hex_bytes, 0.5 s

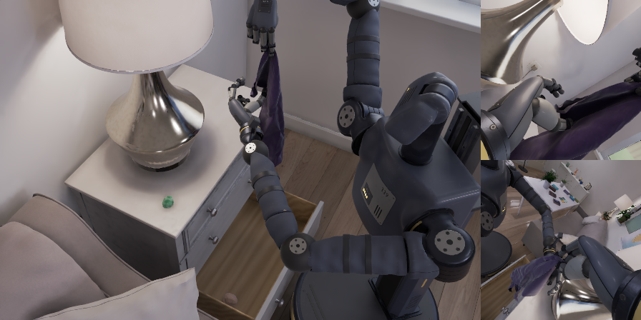R 79 829 1128, -1 100 -8, -15 -9 -98, 0, tips 19 50 121, 28 57 126, 5 41 120, -10 42 56, -22 42 51. L 43 971 1141, 45 -16 88, 89 6 -45, 58, tips 15 -10 125, 24 -83 125, 6 -83 126, -10 -40 66, -21 -39 59. Camera 2007, 1 75 66, 100 -1 0

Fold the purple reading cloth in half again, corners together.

800800800800800800FFF800800800800800800800800800800800800800800800800800800800800800643800800800800800800800800800800800800800800800
